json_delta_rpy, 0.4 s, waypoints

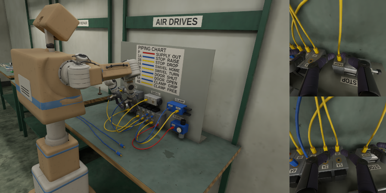R 538 -88 103, 35 13 -93, 2 99 15, 14, tips 0 -15 146, 0 16 147. L 537 39 93, 34 -26 -90, 4 97 -26, 14, tips 0 16 146, 0 -15 146. Base. Camera -341 -999 631, 70 64 -31, 69 -72 6

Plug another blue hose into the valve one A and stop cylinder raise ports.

{"right": {"position": {"x": -64.4, "y": -27.1, "z": 128.1}, "rotation": {"roll": 1.4, "pitch": 4.4, "yaw": -11.1}, "thumb": {"thumb_x": 0.0, "thumb_y": -0.2, "thumb_z": -0.1}, "index": {"index_x": 0.0, "index_y": -1.1, "index_z": -0.1}}, "left": {"position": {"x": -63.5, "y": 28.1, "z": 117.9}, "rotation": {"roll": -0.1, "pitch": 5.5, "yaw": 16.4}, "thumb": {"thumb_x": 0.0, "thumb_y": 0.4, "thumb_z": 0.3}, "index": {"index_x": 0.0, "index_y": 0.2, "index_z": -0.1}}, "base": {"forward": 0.1, "left": 0.0, "turn_left": 0.0}}
